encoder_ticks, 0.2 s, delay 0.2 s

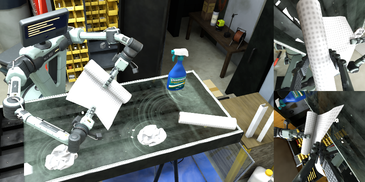R joints 104 48 -111 48 0 109 -146, 586 -264 1027, -30 93 -22, -56 -36 -75, 1. L joints 104 6 -76 48 -51 107 -104, 558 -82 1049, -41 -43 -80, 40 -88 27, 62. Torso joints 274. Camera 1117 -935 1903, -31 68 -67, 89 45 4
3233,2591,781,2595,2048,3288,384,1,3234,2111,1188,2590,1464,3262,869,62,274

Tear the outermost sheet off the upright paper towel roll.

3281,2615,752,2678,1941,3171,244,0,3211,2194,1184,2732,1374,3140,780,55,274
